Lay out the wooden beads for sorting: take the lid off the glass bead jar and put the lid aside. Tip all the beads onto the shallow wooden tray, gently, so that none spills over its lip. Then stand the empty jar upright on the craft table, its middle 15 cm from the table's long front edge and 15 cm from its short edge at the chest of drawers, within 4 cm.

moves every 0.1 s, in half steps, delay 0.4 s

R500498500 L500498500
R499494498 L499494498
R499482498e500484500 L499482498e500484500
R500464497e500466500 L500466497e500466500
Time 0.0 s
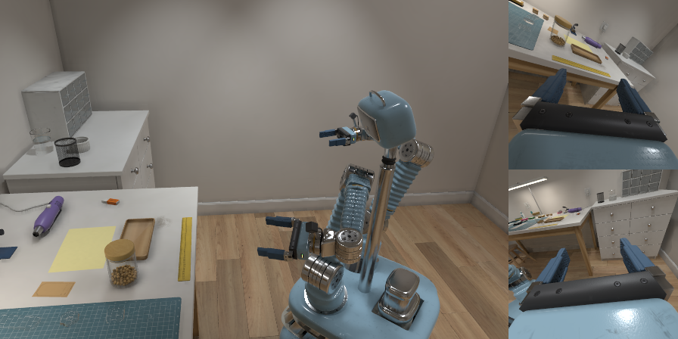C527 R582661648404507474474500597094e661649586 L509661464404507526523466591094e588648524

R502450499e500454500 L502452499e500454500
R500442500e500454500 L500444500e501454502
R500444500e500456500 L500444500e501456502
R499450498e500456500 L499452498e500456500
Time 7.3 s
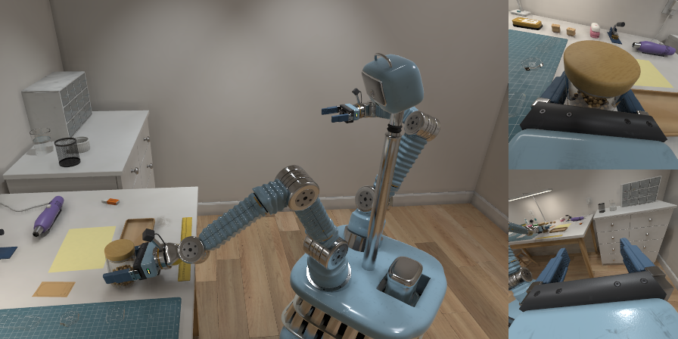C527 R582633647404507474474500597094e661622586 L407676446403524498498500600079e532627473

L503474500
L501454502
L501444502
L501448502
L503460500
L503478500
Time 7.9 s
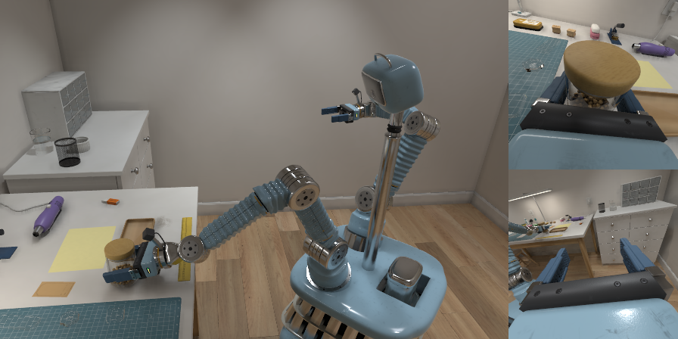C527 R582633647404507474474500597094e661622586 L407674445403524498498500600079e532627474

hold
hold
R495498494 L504494507500504500500
R486500486502500499500 L507494518500506500500
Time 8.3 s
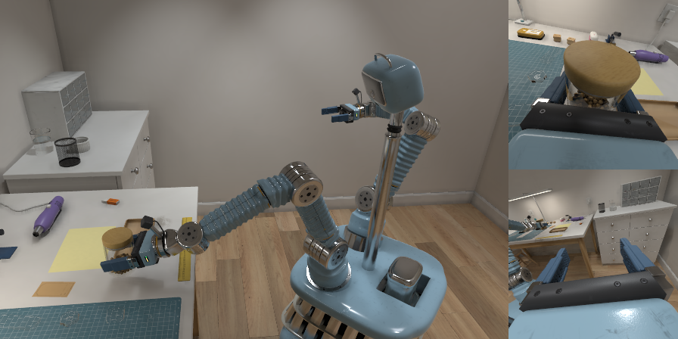C527 R582633647404507474474500597094e661622586 L407665446403524498498500600079e534625475

R471502472502500496500 L512496532500512500500
R456504461502498496500 L516496547500518500500
R439506447500498494500 L522496563500524500500
R427506436502498493500 L525496576500528500500
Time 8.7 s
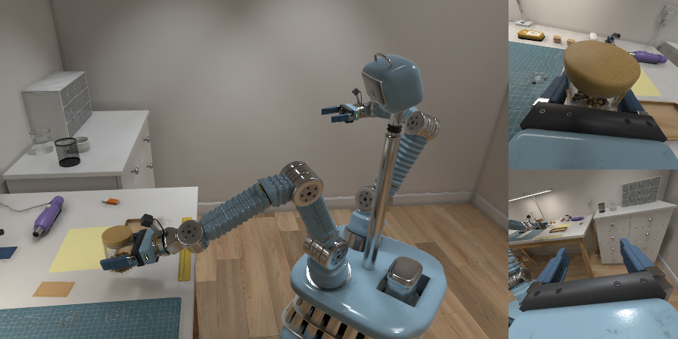C527 R581633647404507474474500597094e661622586 L407665446403524499499500600079e535625476

R422506430504500492500 L526496580500530500500
R421508428504500492500 L527494582500532500500
R419508427502500493500 L529496583500532500500
R419508427502498493500 L529496583500532500500
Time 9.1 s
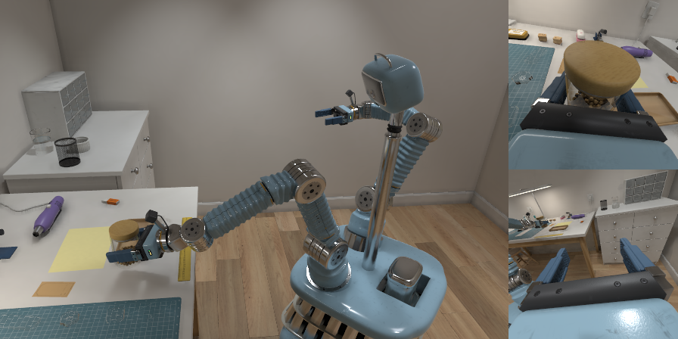C527 R572634639404510473473500596094e662622583 L410665455403524510510500599079e537624477

R419508427504498492500 L529496583500532500500
R419506429504498492500 L527496582500530500500
R419506429502500493500 L529496580500530500500
R418506428501500492500 L530496582500532500500
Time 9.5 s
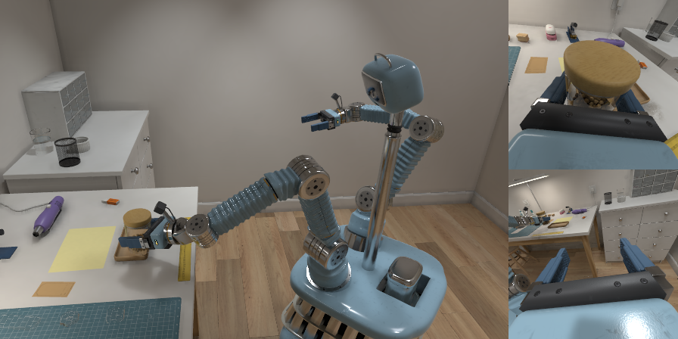C527 R555636625405516473472499596094e663623580 L415665472408524530531500595079e540622480

R419506427502498493500 L529496580500532500500
R419506427502498493500e458486533 L530496582500532500500
R421508428502498493500 L532498581500532500500
R421506431504500492500 L532498578500530500500
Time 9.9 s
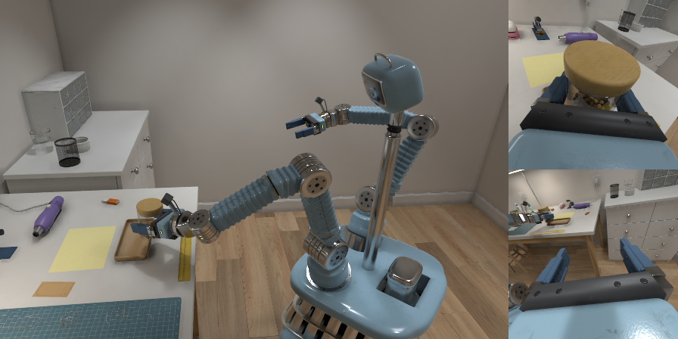C527 R538638610407523472471499596094e660621583 L420665489416524549551500586079e541621481

R427506436502500493500 L528500573500528500500
R437504444500500494500 L526502565500526500500
R446504452500498494500 L524504556500522500500
R456498461 L519504544500518500500
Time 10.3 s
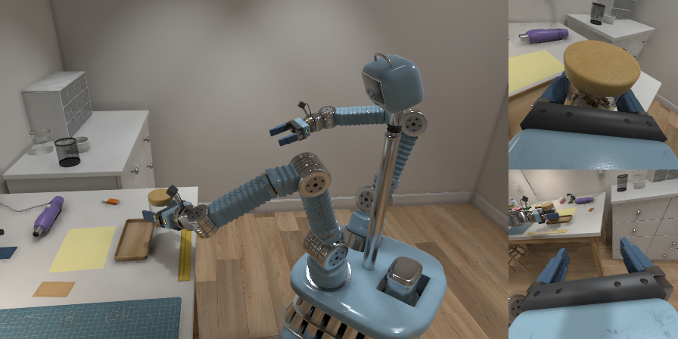C527 R521641595409529471470499595094e651619590 L426665505429524566568500573079e541621481

R466492469500500500500 L515502537501514502500
R469494469500500500500 L515500530501512502500
R467498470500500497500 L515502530500512500500
R467502473500500497500 L513502531500512500500
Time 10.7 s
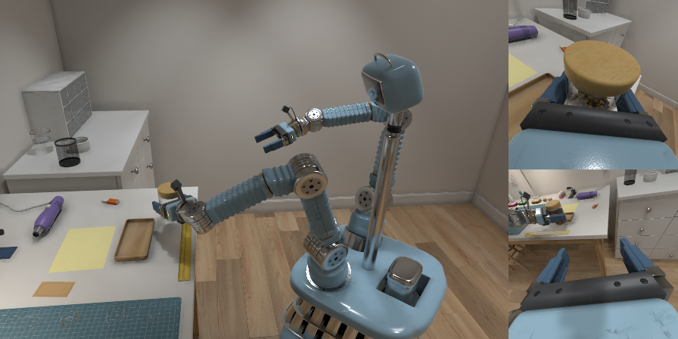C527 R507643583411535471469500595094e639618603 L431667518442525578580500560079e539622481

R467502470500500497500 L514504532500514500500
R469502469502498496500 L516504534500514500500
R469500466 L516504534500514500500
R466502469502500499500 L517506535500514500500
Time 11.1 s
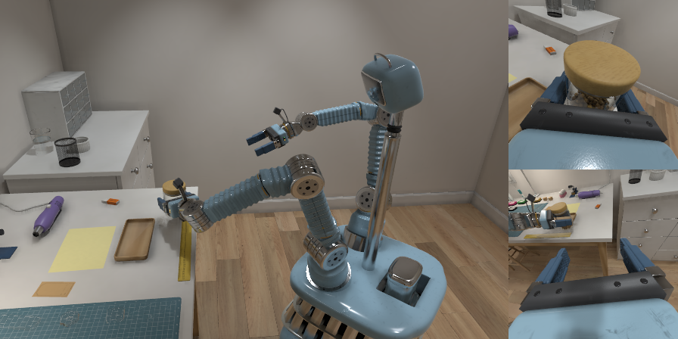C527 R499643576411536471469500595094e629620612 L434668525450524583585500552079e537623480

R453502456502500496500 L518506537500514500500
R435504442502500493500 L521508543498516501500e481510490
R422506430504498492500 L518508540500516500500e482512489
R419508427503498495500 L512504524500510500500
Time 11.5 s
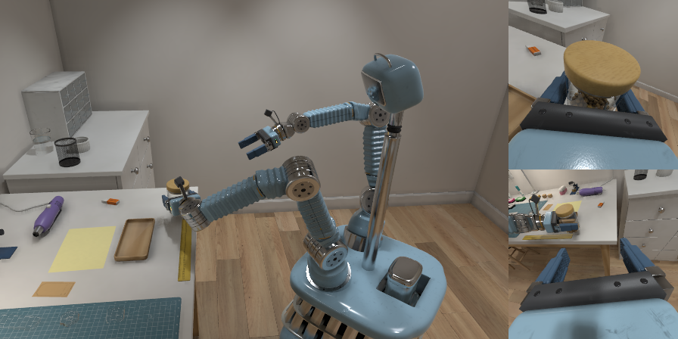C527 R492644570413539470468500595094e620619608 L436670532458524587590500544079e535624480

R422508430502500493500 L510498515500506500500
R423506431502500493500e412528420
R430506436502498493500e418532422
R439504447502498496500e431536430
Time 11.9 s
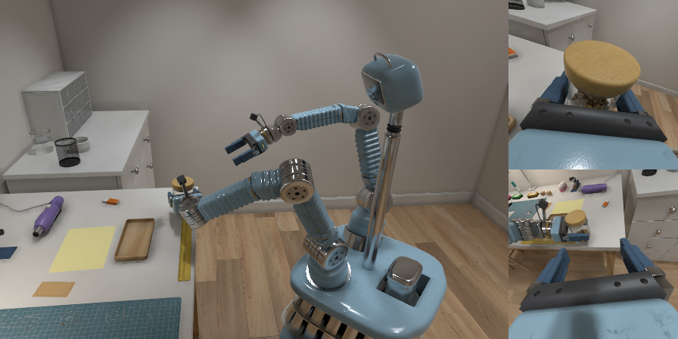C527 R479645559415543470467500594094e606619598 L439673540467524591594500534079e531625478

R458502462500500497500e449532449
R474500475e466524466
R488498489500500500500
R496496495
